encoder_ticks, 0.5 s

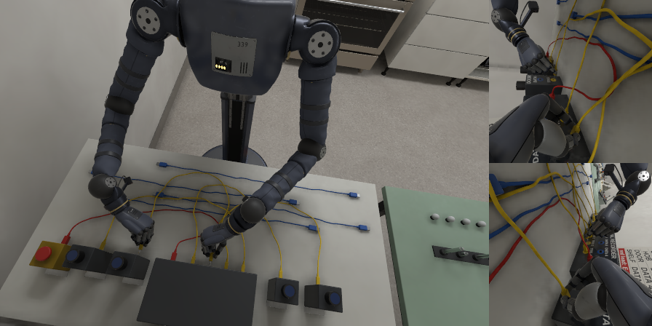R joints 19 31 -22 85 69 -51 -100, 598 -210 41, 64 0 -76, 0 100 0, 0, tips 16 36 124, 17 58 126, 7 45 63, -10 43 56, -22 42 51. L joints 27 16 -40 84 43 -45 -73, 598 21 43, 64 0 -77, 0 100 0, 0, tips 15 -36 124, 16 -58 126, 7 -45 63, -10 -43 56, -22 -42 51. Torso joints 816. Base. Camera 698 86 850, -49 -1 -87, -14 99 7
2267,2400,1797,3012,2836,1468,912,0,16,36,124,17,58,126,7,45,63,-10,43,56,-22,42,51,2352,2225,1595,3007,2539,1531,1218,0,15,-36,124,16,-58,126,7,-45,63,-10,-43,56,-22,-42,51,816,0,0,2048

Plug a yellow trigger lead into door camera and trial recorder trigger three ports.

2288,2392,1793,2989,2840,1462,905,0,17,45,121,17,50,124,7,45,63,-10,42,56,-21,41,51,2370,2218,1593,2979,2554,1535,1204,0,17,-44,122,17,-49,123,7,-45,63,-11,-43,56,-21,-41,51,816,0,0,2048
